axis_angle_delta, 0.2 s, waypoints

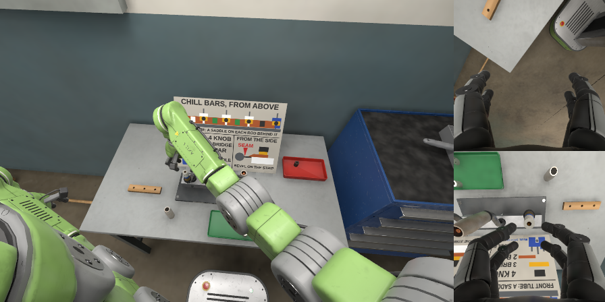R 495 198 985, 0 1 -100, 0 100 1, 40, tips 18 -28 147, 18 28 147, -18 28 146, -18 -28 146. L 244 518 1019, 0 0 -100, -80 -60 0, 126, tips 18 74 147, 18 -73 146, -18 -74 147, -18 74 147. Base. Head 5 55. Camera 105 9 1656, 57 5 -82, 9 -100 0

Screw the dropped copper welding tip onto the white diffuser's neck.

right position: 0.1 -1.0 5.0; rotation: -0.56 0.82 0.04 0.2; gripper: 4.0; thumb: 0.0 0.0 0.0; index: 0.0 0.0 0.0; middle: 0.0 0.0 0.0; ring: 0.0 0.0 0.0
left position: 0.6 -0.5 -0.2; rotation: -0.01 -0.02 -1.00 7.6; gripper: 12.3; thumb: 0.0 -0.2 0.0; index: 0.0 0.2 0.1; middle: 0.0 0.2 0.0; ring: 0.0 -0.2 0.0
base: 0.0 0.0 0.0
head: 0.1 0.2
